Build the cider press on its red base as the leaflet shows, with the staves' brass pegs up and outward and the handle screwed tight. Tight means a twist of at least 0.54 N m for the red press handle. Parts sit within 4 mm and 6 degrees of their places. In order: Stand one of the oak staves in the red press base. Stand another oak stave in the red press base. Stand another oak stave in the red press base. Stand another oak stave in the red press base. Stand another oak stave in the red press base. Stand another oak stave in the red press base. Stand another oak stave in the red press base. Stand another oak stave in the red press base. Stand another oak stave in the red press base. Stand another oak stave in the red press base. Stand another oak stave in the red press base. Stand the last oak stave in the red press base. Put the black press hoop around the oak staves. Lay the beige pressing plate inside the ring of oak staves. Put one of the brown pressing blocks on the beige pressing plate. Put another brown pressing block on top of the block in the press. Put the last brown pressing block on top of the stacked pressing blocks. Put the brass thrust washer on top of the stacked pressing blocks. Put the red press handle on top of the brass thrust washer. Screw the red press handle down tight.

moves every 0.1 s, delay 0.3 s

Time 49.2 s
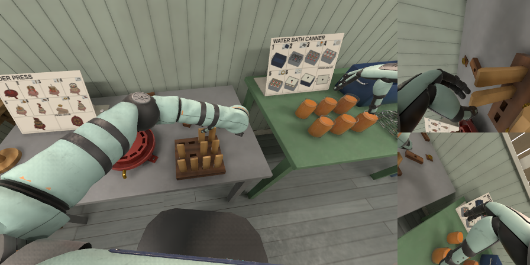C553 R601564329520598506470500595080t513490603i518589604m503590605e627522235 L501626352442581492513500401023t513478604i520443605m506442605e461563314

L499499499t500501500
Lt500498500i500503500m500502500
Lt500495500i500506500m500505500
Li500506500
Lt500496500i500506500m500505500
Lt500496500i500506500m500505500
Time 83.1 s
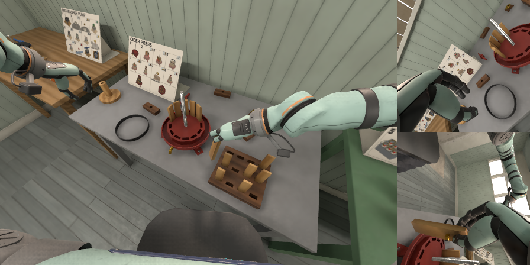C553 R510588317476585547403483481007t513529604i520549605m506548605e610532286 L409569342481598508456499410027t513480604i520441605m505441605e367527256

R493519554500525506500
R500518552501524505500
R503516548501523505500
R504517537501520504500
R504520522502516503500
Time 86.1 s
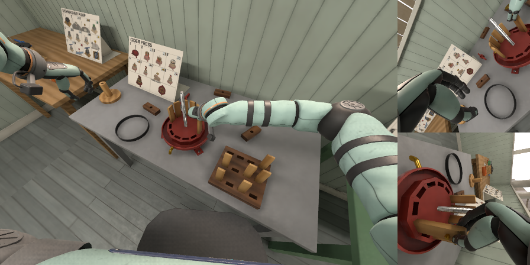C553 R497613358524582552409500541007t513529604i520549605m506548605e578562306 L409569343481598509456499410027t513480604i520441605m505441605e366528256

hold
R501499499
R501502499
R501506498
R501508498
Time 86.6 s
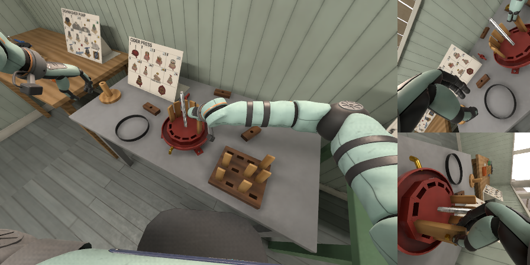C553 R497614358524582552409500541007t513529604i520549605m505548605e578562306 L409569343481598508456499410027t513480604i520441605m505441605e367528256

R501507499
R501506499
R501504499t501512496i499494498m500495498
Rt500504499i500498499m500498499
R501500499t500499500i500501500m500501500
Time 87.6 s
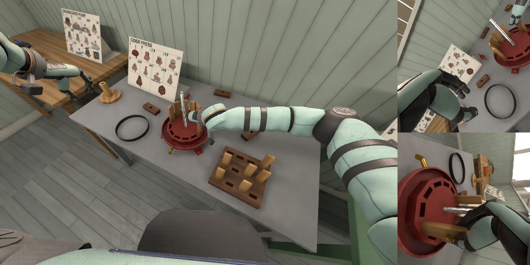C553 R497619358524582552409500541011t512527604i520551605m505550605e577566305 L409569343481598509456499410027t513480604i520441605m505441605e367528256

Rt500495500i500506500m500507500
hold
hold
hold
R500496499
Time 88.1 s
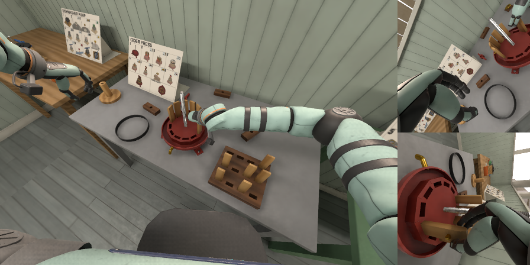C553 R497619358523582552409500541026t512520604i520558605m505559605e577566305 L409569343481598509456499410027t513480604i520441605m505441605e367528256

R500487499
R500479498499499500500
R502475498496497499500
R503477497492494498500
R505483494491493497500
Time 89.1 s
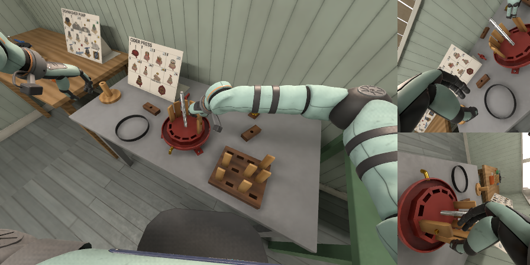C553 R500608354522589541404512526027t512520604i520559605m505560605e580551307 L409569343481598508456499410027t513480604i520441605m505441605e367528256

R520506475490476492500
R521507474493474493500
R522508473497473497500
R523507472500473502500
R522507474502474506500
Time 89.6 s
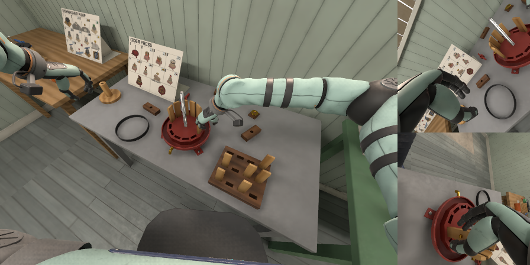C553 R509611342521592533405528483027t512519604i520559605m505560605e587548304 L409569343481598508456499410027t513480604i520441605m505441605e367528256

R521506476503474509500
R520506478502475512500
R519506480502476514500
R518506481501477515500
R517505483500478515500
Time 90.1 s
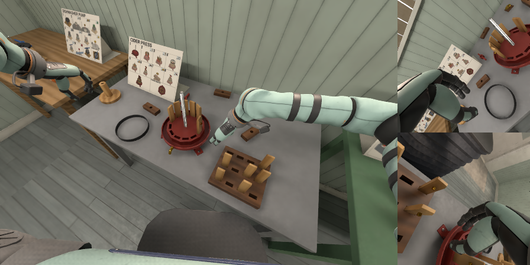C553 R520615328486591540424516437028t512519604i520559605m505560605e603557294 L409569343481598509456499410027t513480604i520441605m505441605e366528256

R514504487500481513500
R510504490500485510500
R506503493500489507500
R504501495500493504500
hold
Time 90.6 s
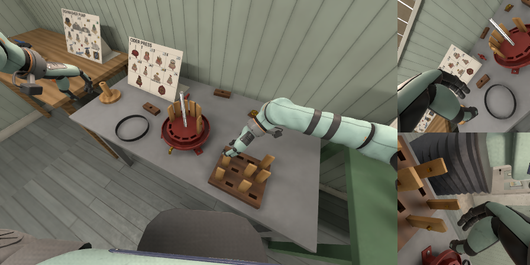C553 R526617321455584531447502415028t512519604i520559605m505560605e611567283 L409569343481598509456499410027t513480604i520441605m505441605e366528256

hold
R501499499500500500500
hold
R501500499
R500507499
R499514500499499500500t500502500i500498500m500497500
R500516500t501504499i500499500m500498499
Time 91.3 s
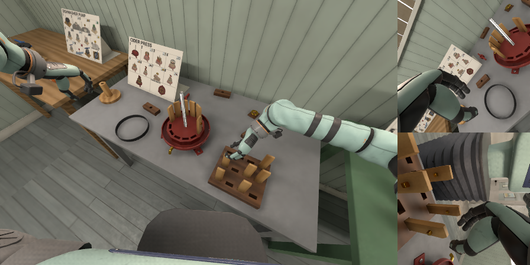C553 R527618320450582528452500412028t512519604i520559605m505560605e611569282 L409569343481598509456499410027t513480604i520441605m505441605e366528256

R501516500t500502500i500499500m500498500e496507501
R501515499t501504499i500499500m500498499
R501512499t501509498i499496499m500495499
R501506499t500501500i500499500m500499500
R500501499t500497501m500501501
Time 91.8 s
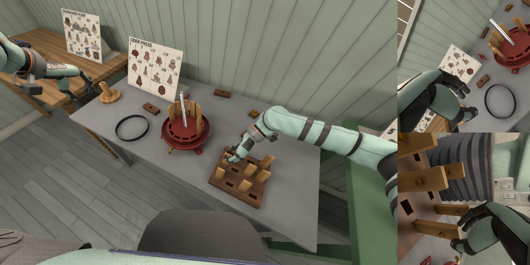C553 R526627320449582526453499412023t513522604i520558605m505557605e609573282 L409569343481598508456499410027t513480604i520441605m505441605e366528256

hold
Rt500499501i500499501m500498501
R501499499t500504500i500496500m500495500
Ri500495500m500494500
Rt500505500i500494500m500494500
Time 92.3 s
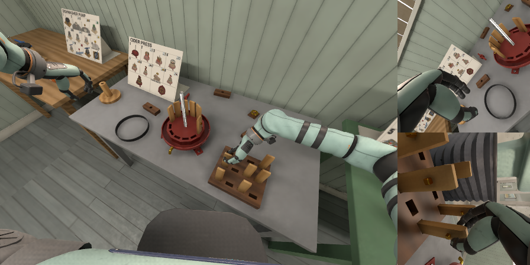C553 R526629320449582527453499412021t513522604i520556605m505556606e609575282 L409569343481598508456499410027t513480604i520441605m505441605e366528256

Rt500504500i500495500m500494500
Rt500504500i500495500m500494500
Rt500499500i500494500m500499499
Rt500505498i500498499m500497498
Rt501512496i499496498m500495497
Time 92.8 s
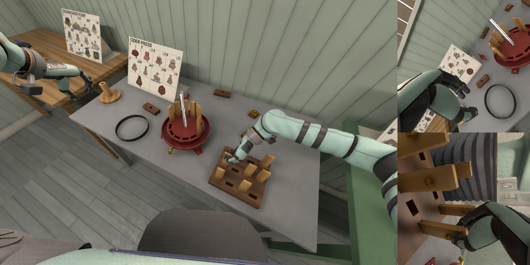C553 R526629320449582527453500412009t513527605i520550606m505548606e609575282 L409569343481598509456499410027t513480604i520441605m505441605e366528256

Rt502518494i498495497m500493497
Ri498493497m500492496
R500497499
R500493499501501500500i499492497m499492496
R500488498
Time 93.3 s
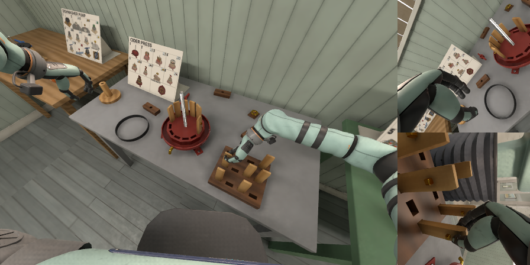C553 R526629320449582527453499412007t513529604i519549605m506548605e609575282 L409569343481598509456499410027t513480604i520441605m505441605e366528256

R500482498
R501477500500501500500
R500475505499505500500
R499476512497510501500
R498481527495515502500
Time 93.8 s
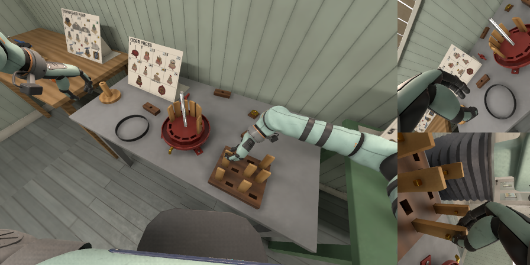C553 R526622320450582528451500413007t514528604i520548605m505548605e610571282 L409569343481598508456499410027t513480604i520441605m505441605e366528256

R497488541494519502500e489496513
R496490551493523503500e485497516
R496491557493526504500e482500517
R496491560494527505500e479501518
R496490557495526505500
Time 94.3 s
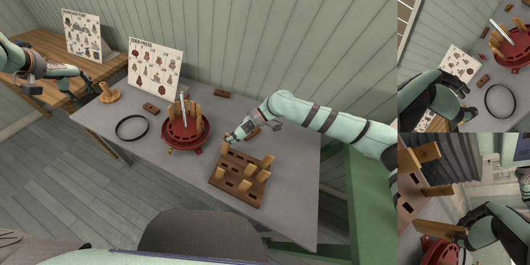C553 R525614338457584534428491432007t514528604i520548605m505548605e607567287 L409569343481598509456499410027t513480604i520441605m505441605e366528257

R492488548496523505500
R485487537497521505500
R474485523498520505500
R466484512498519505500e488487511
R469492504498517504500
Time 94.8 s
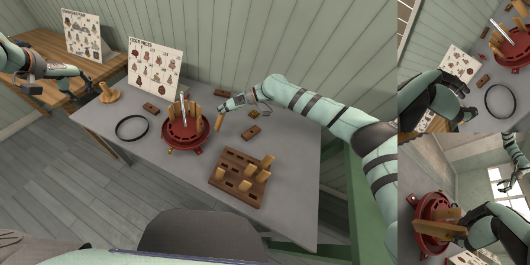C553 R521608366466584541407477471007t514528604i520548605m505548605e595567296 L409569343481598508456499410027t513480604i520441605m505441605e366528256

R477502501499513504500
R489509500500507503500
R498511499
R501507498
hold
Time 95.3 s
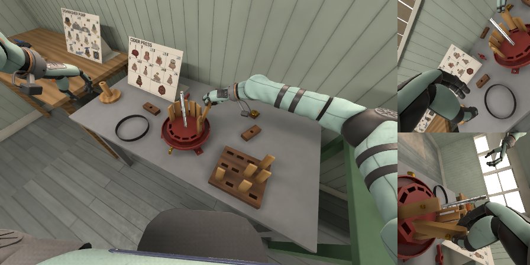C553 R508608371472584547405470497007t514528604i520548605m505548605e591563300 L409569343481598508456499410027t513480604i520441605m505441605e367528256

hold
hold
hold
R501502499501497499500
R501506499502494499500
R502505499501495500500
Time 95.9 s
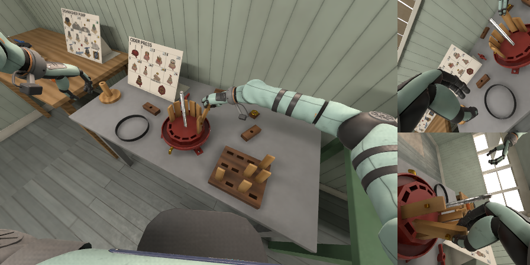C553 R508609371472584547405470497007t514528604i520548605m505548605e591565300 L409569343481598508456499410027t513480604i520441605m505441605e367528256

R502503499
R503501500
R504500501
R503499500502501497500
R500498499503501494500t501516494m499493497
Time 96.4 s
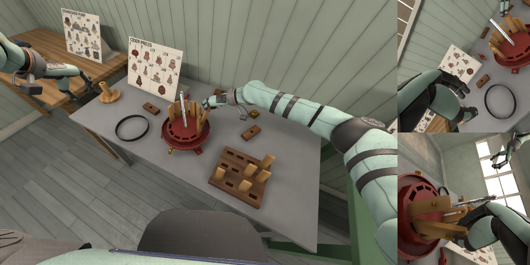C553 R508612371470583546405470490007t514528604i520548605m505548605e589569299 L409569343481598508456499410027t513480604i520441605m505441605e366528256

R493496496504501489500
R486497493505501486500
R483497492506501485500e480455516
R483498491506500485500
R488499493504500490500
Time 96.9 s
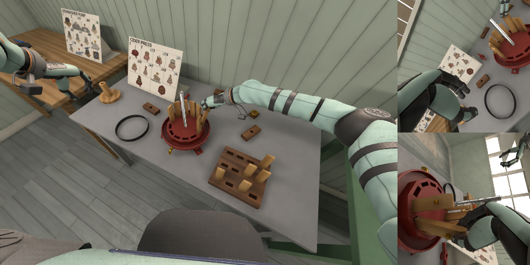C553 R506612370483584551401486491007t514528604i520548605m505547605e587559303 L409569343481598508456499410027t513480604i520441605m505441605e366528256

R494500495502500495500
R498501496
R499501496
R500501497
hold
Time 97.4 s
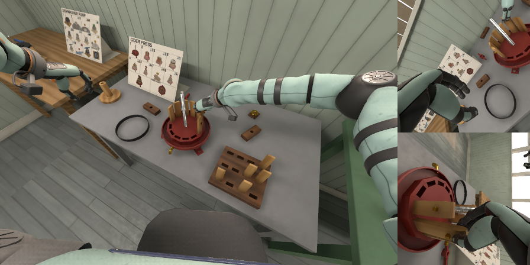C553 R500613368496582557400502490007t514529604i520549605m505548605e579545307 L409569343481598508456499410027t513480604i520441605m505441605e367528256

hold
R500498498
R500499498
R501502498t500516494
R501506498
R500507498
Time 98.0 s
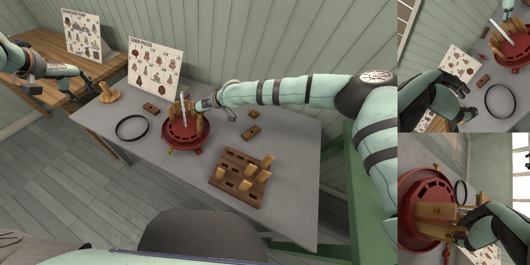C553 R500614368496582557400502490007t514529604i520549605m505548605e578545307 L409569343481598508456499410027t513480604i520441605m505441605e367528256

R500507498
R501506499
R501504499t500512496i499494498m500495498
R501501498t500504499i500498499m500498499
Rt500499500i500501500m500501500
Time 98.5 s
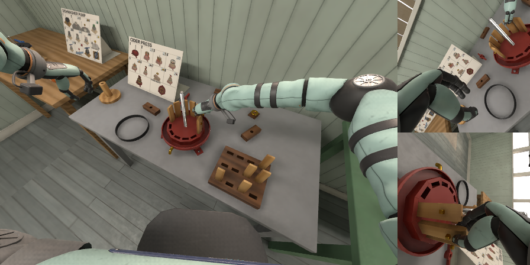C553 R500618368496582557400502490007t513529604i520548605m505548605e577548308 L409569343481598508456499410027t513480604i520441605m505441605e367528256

Rt500499500i500501500m500501500
Rt500498500i500502500m500502500
Rt500498500i500502500m500502500
Rt500495500i500506500m500507500
Rt500493500i500508500m500509500
Rt500495500
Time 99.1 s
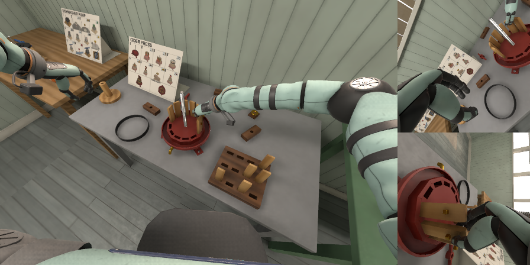C553 R500619368496582557400502490012t513526604i520551605m505550606e577549308 L409569343481598508456499410027t513480604i520441605m505441605e367528256

hold
hold
hold
R501497498
R501488498
R501478499m501500500
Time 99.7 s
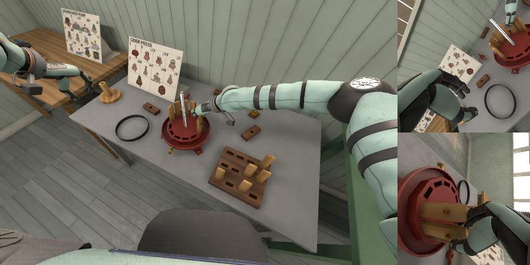C553 R500619368496582557400502490026t513520604i520559605m505559606e577549308 L409569343481598508456499410027t513480604i520441605m505441605e367528256

R501472498499497500500
R502470495498493500500
R505472489497491500500
R508479481497489500500t500499500i500501500
R511491470496486499500e518503493
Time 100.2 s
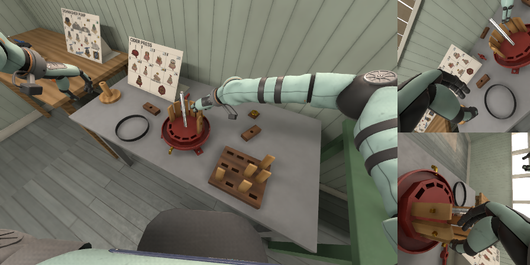C553 R500606366493583555401502484027t513520604i520559605m506559606e581545307 L409569343481598508456499410027t513480604i520441605m505441605e367528256

R513501460495483499500
R515508452494480498500
R516513448493478497500
R517515446493478497500e518512489
R517515445494478497500e516508490
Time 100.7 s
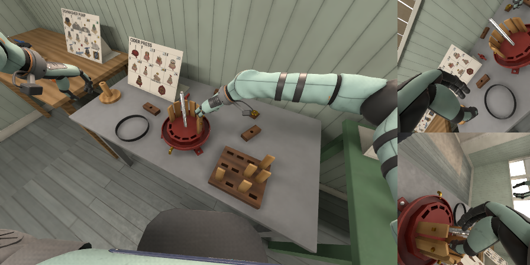C553 R505605349481587545409502458028t513519604i520560605m506559606e592547301 L409569343481598508456499410027t513480604i520441605m505441605e367528256

R517515446494477496500e513507491
R516515446494478495500
R515513451495480495500
R513512457495482495500
R510509468496486496500
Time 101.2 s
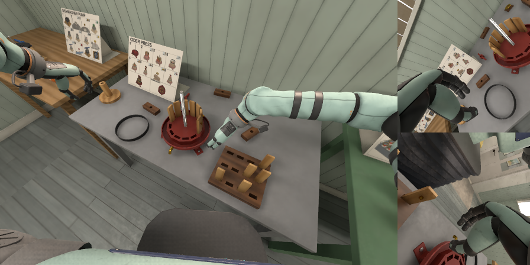C553 R513613320472592526434501425028t513519604i520560605m506559606e601551296 L409569343481598509456499410027t513480604i520441605m505441605e366528256

R507506478498491497500
R504503488
R502500495499498499500
R501499498499499500500
hold
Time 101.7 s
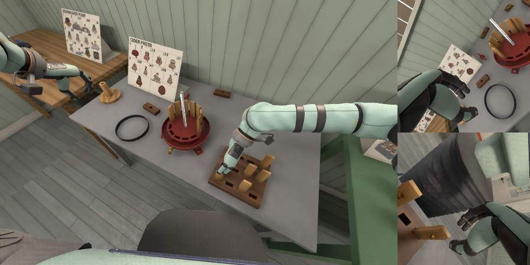C553 R518617305473595516451501413028t513519604i520560605m506559606e603553294 L409569343481598508456499410027t513480604i520441605m505441605e366528256

R501500499
R501507498
R500514498t500503500i500497500m500498500
R500517499t500504499i500498499m500497499e496509502
R501517499500500500500t500502500i500498500m500498500
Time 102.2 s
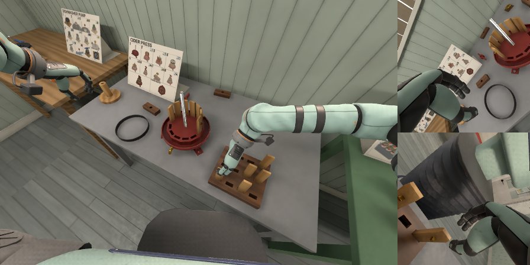C553 R518619304473595515452500412028t513519604i520560605m506559606e603554294 L409569343481598509456499410027t513480604i520441605m505441605e366528256

R501516499t500504499i499498499m499497499
R501513499t501509498i499496499m499495498
R501507498t500501500i499500500m500499500
Rt500497501i500501501m500502501
hold
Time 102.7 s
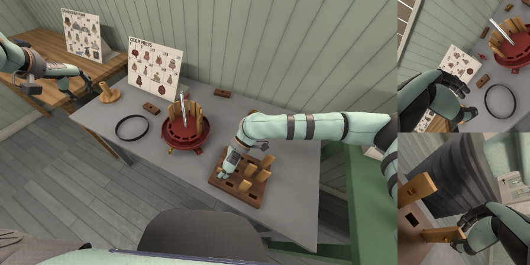C553 R518629304473595514452500412016t513526603i519555604m505554604e601560294 L409569343481598508456499410027t513480604i520441605m505441605e366528256

Rt500500501i501499501m500498501
Rt500504500i501495500m500495500
Rt500505500i500495500m500494500
Rt500505500i500494500m500494500
Rt500504500i500494500m500495500
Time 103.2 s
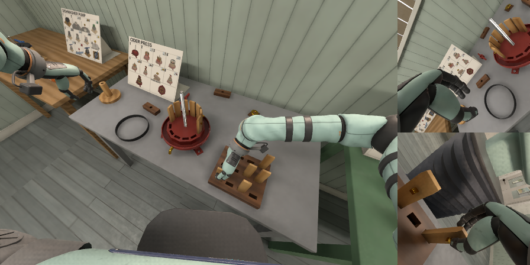C553 R518629304473595515452500412018t513524604i520555606m505554606e601560294 L409569343481598508456499410027t513480604i520441605m505441605e366528256

Rt500504500i500494500m500494500
Rt500499500i500494500m500500499
Rt500505498i499498499m500497498
Rt501512496i499496498m500495497
Rt502519494i498494497m500492497
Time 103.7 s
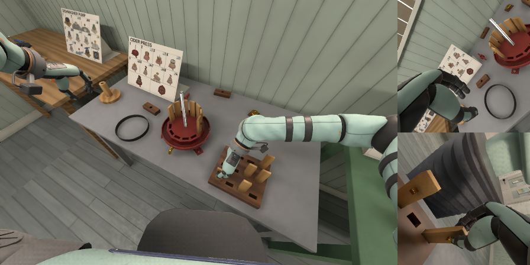C553 R518629304473595515452500412009t513526605i521548606m505548606e601560294 L409569343481598509456499410027t513480604i520441605m505441605e366528256

Rt502518494
R500498499i498492497m499492496
R501493500t501516494
R501487500
R501482499
